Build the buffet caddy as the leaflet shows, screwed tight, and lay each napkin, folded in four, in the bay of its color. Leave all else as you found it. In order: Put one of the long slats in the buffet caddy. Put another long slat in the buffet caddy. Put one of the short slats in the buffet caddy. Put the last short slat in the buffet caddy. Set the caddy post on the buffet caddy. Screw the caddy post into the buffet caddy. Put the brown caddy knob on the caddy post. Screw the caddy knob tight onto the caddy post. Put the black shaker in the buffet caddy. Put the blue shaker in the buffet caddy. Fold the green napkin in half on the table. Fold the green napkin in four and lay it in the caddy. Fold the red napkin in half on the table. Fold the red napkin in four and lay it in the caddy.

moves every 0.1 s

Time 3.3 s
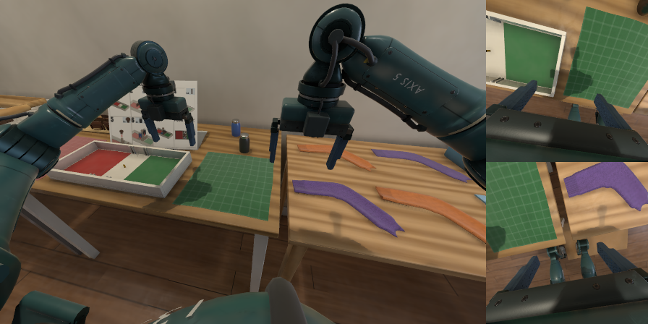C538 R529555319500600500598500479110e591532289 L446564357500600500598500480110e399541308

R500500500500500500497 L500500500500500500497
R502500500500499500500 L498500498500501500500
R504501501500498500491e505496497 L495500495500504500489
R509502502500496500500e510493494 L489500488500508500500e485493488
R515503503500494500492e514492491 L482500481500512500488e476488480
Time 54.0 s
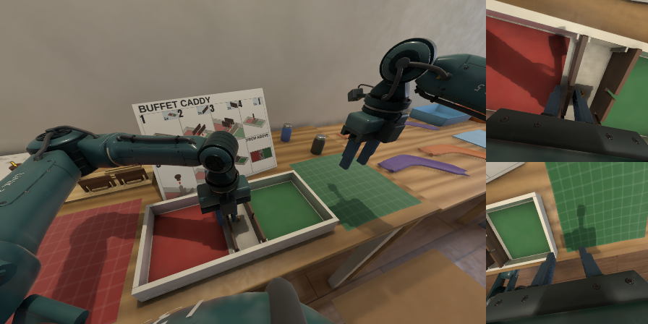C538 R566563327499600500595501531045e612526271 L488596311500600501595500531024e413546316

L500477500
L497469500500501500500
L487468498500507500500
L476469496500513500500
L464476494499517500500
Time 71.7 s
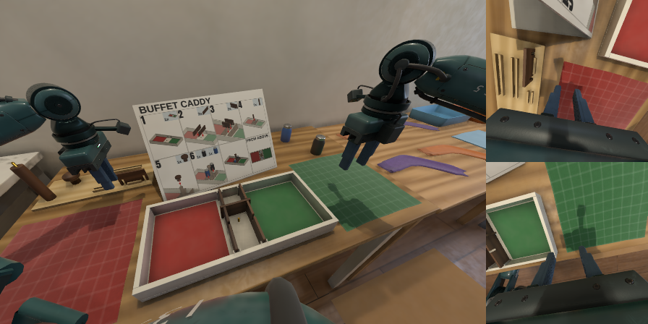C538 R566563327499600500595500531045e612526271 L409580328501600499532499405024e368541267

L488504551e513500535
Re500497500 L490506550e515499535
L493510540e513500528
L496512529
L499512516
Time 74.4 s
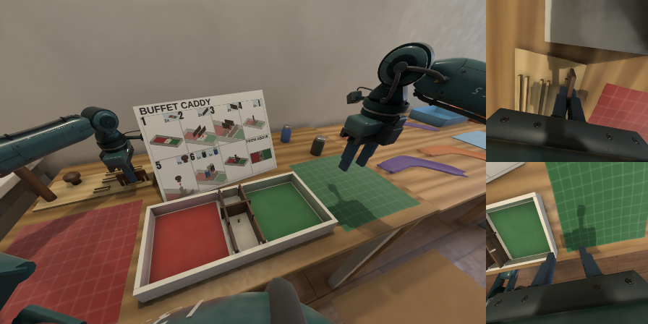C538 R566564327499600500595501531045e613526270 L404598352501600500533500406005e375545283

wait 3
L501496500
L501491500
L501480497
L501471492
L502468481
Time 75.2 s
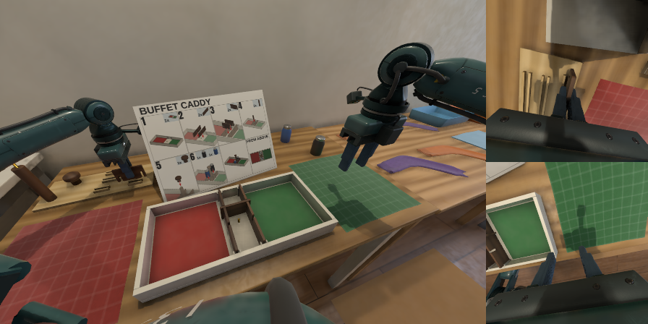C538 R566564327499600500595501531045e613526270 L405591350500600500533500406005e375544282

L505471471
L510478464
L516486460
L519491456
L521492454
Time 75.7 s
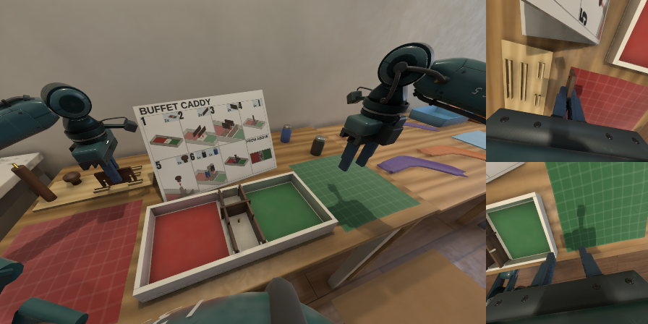C538 R566564327499600500595501531045e613526270 L411580331500600501533501406005e369541270

L522493455499501499500
L523496459
L523498465
L524499471
L528500477
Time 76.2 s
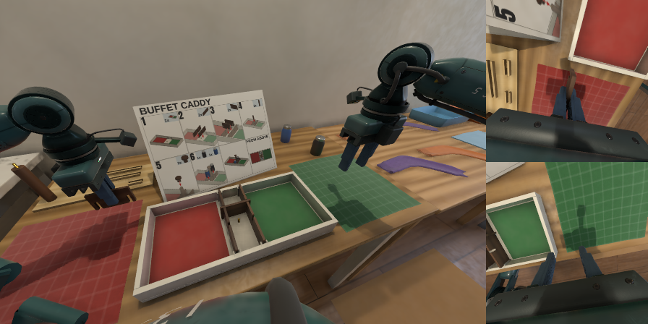C538 R566564327499600500595501531045e613526271 L423578311500600501532500405005e367540263

L534501482
L541501486
Re500500499 L546501489e517500545
L550500492e524497551
L551500494
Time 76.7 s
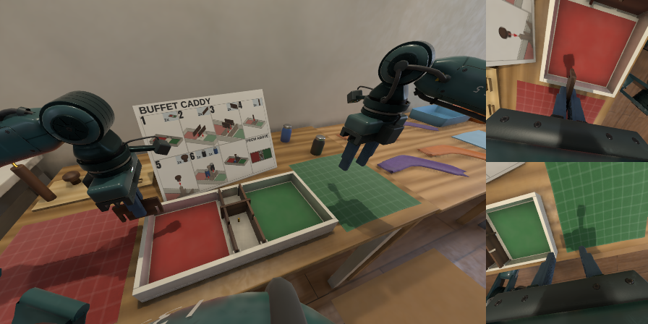C538 R566563327500600500595500531045e612526270 L445577304500600500532500405005e375539282

L552500496
L551500499
L549500501
L547500502
L548501503e548494533
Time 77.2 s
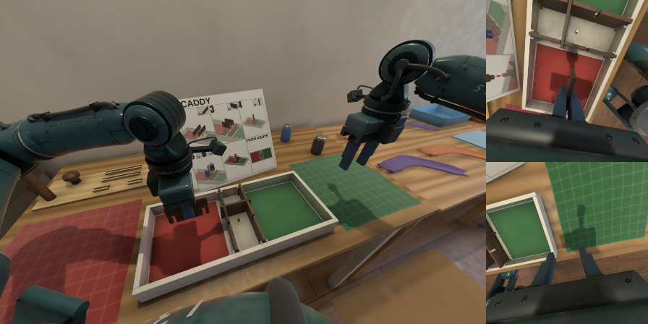C538 R566563327500600500595500531045e612526270 L469577303500600500532500405005e398538307

L550501505e550494529
L547502506e548496523
L541504506
L531508506
L521512506
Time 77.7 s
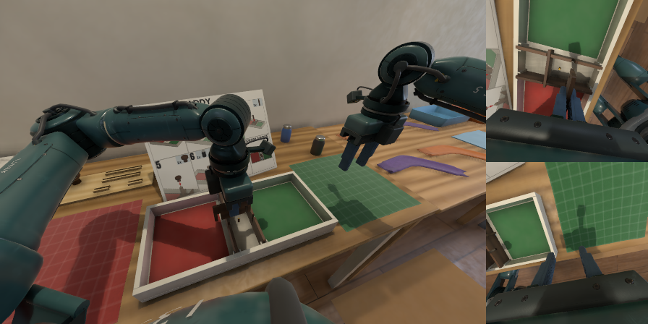C538 R566564327500600500595500531045e612526270 L493579305500600500532500405005e421537319

L512511504
L506508502
hold
hold
hold
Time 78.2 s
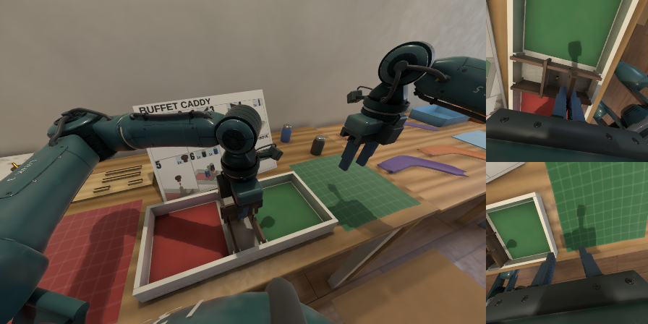C538 R566564327499600500595500531045e613526270 L497583307501600500532500405005e424539319

L500501500
L500502500
L500505500
L501508500
L501511500
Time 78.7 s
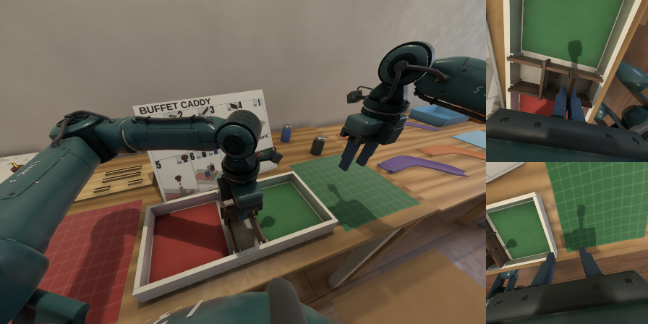C538 R566564327499600500595501531045e613526270 L498586307501600500532500405005e424540320

L500512500
L500512500
L500510500
L500508500
L500507499
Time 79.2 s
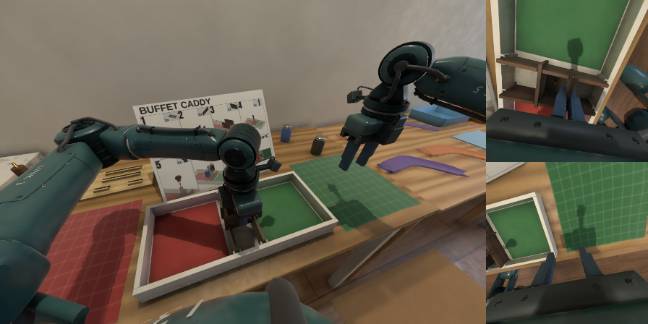C538 R566564327499600500595501531045e613526270 L498591307501600500532500405005e424543319

hold
L500502500
hold
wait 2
L500501500
L500503500
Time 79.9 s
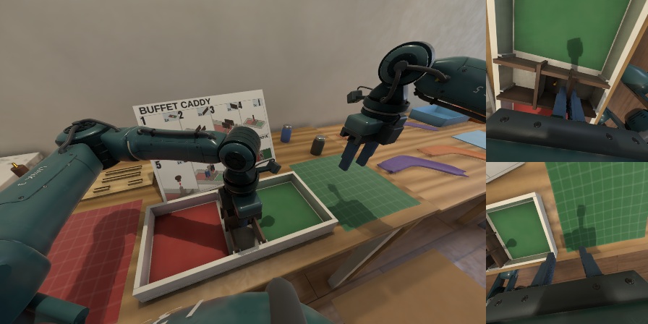C538 R566564327499600500595501531045e613526270 L498592307501600500532500405005e424544319

L500507500
L500509500
L500509500
L500508500
L500507500
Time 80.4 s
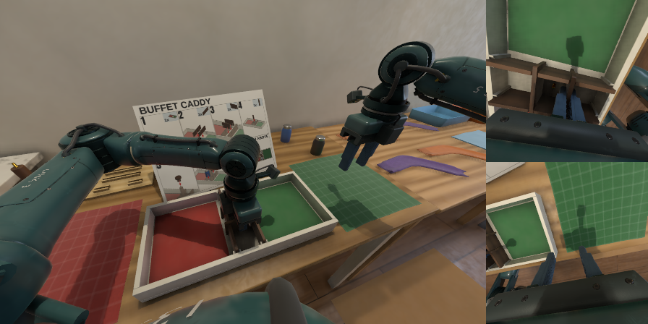C538 R566564327499600500595501531045e613526270 L498597307501600500532500405005e423546319

L500506500
L500506500
L500507500
hold
L500508501
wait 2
L500506500
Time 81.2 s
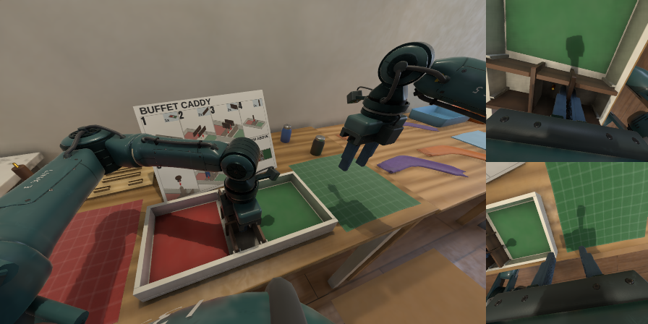C538 R566564328499600500595500531045e613526271 L498598307501600500532500405005e423547320

L500503500500500500515
L500502500
L500499501
hold
hold
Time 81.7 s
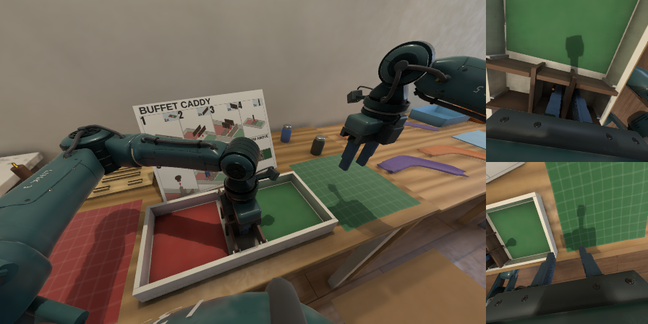C538 R566564327499600500595501531045e613526270 L498598307501600500532500405020e423547319

L500499500
hold
hold
hold
R500498500 L500498500e500495500
R500492500 L500492500e501489500
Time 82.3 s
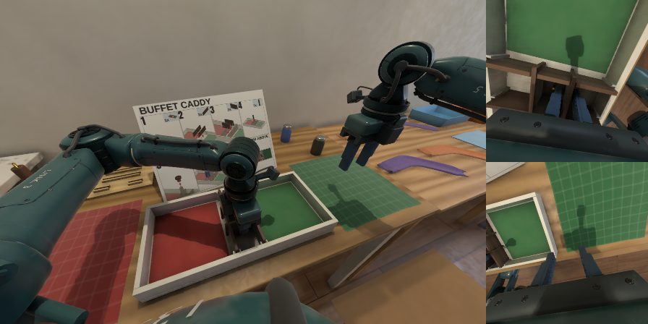C538 R566564327499600500595501531045e613526270 L498598307501600500532500405020e423546319

R500485500e500488501 L500485500e500483500
R500478500e500482501 L500478500e500478500
R500473500e499476501 L500473500e500474500
R500471500e499474500 L500471500e500474500
R500475500e499477500 L500475500e500477500
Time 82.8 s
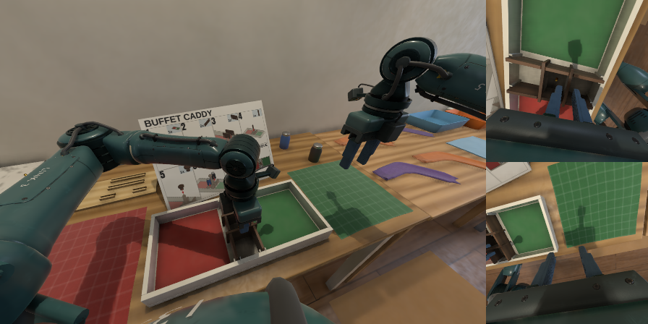C538 R566562327499600500595501531045e612526271 L498596307501600500532500405020e423545319

R500481500e500481500 L500481500e500481500
R500483500e500482500 L500483500e500482500
R500482500e500482500 L500483500e500482500
R500486500e501484500 L500486500e500484500
R500493500e501489500 L500493500e500490500
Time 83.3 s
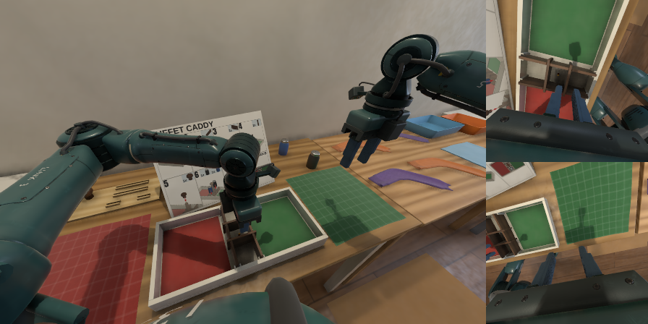C538 R566562327499600500595501531045e612526271 L498596307501600500532500405020e423545319

hold
hold
hold
hold
L493499498500498500504
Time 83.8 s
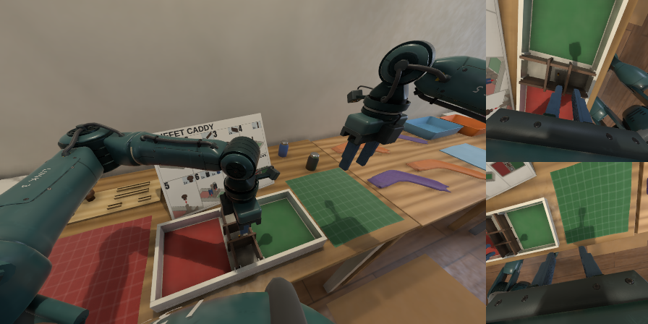C538 R566563327499600500595501531045e612526271 L498597307501600500532500405020e423545319

L485499496500495500507
L471498493500491500500
L460498491500488500505
L454498490499486500500
L453498491499485501505
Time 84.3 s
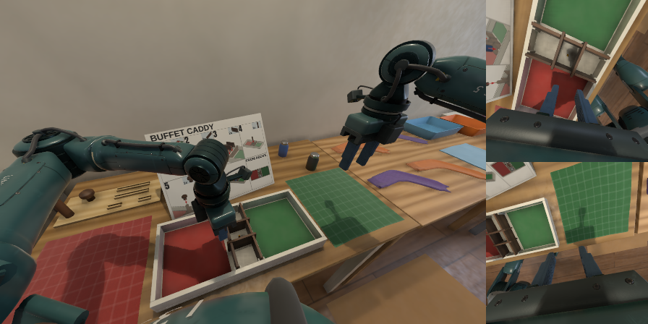C538 R566563327499600500595501531045e612526271 L484597304501600500546500411032e406545313

L454499492500485501500
L454499493500485501504
L453499493500485500500
L456500495499486500500
L473500498499491501500
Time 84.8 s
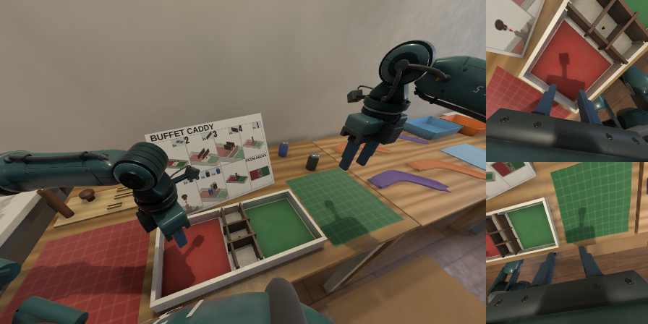C538 R566563327499600500595501531045e613526271 L457596300501600500570499429041e382544292

L491500500
hold
L500500500500500500505
hold
hold
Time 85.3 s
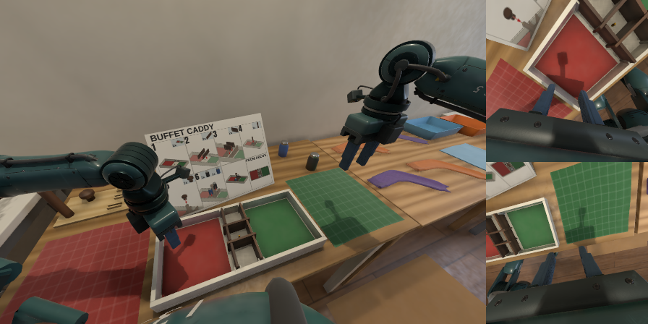C538 R566563327499600500595501531045e613526271 L454596300501600500572499431046e380544290

L501500500500500500497
hold
hold
hold
L494500502500498500500
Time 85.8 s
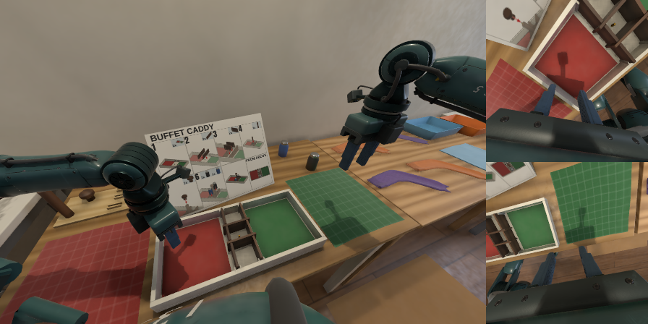C538 R566563327499600500595501531045e612526271 L454596300501600500572499431043e380544290

L485500505500495500503
L472500509500490500500
L461500512500485501500
L455501513500483501500
L453501511500483500504
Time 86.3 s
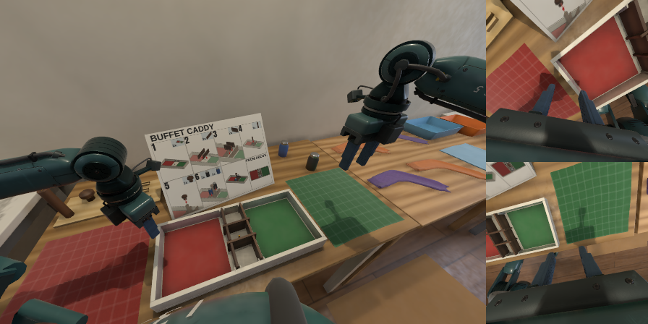C538 R566563327499600500595501531045e613526271 L436596305500600499587500450050e371542273

L453501508501483500500
L454501505501483501500
L454502503500483501500
L454503501500484500500e495497462
L453503499500484500500e498499463
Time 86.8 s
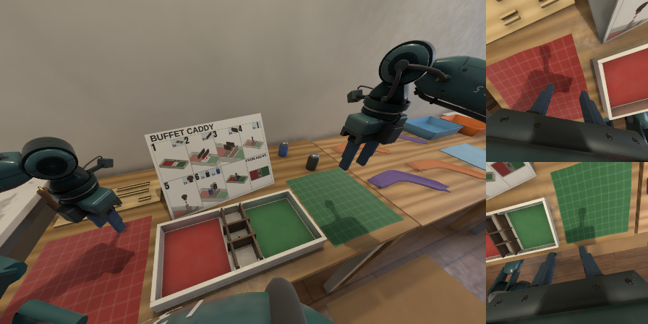C538 R566564327499600500595501531045e612526271 L411597307500600500598500479050e365540250

L453503498500484501503e499499466
L452503497500484501500e501498470
L452503498500484500500e502497475
L453504499500484500500e502498481
L454504500500485501500
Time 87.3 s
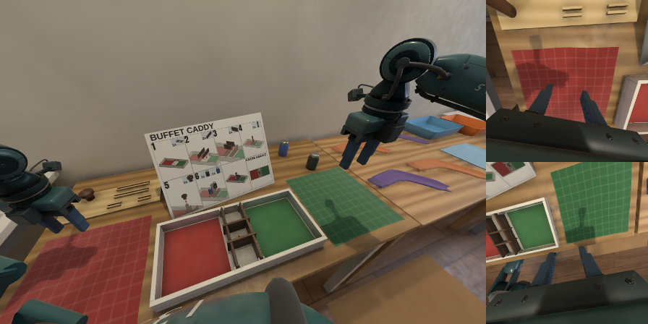C538 R566563327499600500595501531045e612526271 L386598307501600500600500508053e366538235

L453504504500486501500
L452505506500488501505
L450506510500491501500
L450506514500493500500
L457506519501493500497
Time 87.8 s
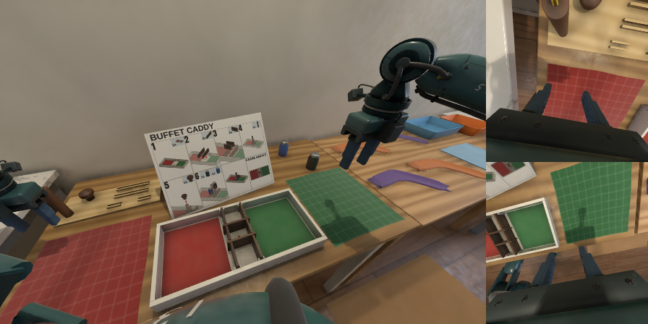C538 R566563327499600500595501531045e612526271 L360601312501600500596499527058e366537237

L467506522501494501500
L478505525500496501500
L486504526
L492503520
L496502512
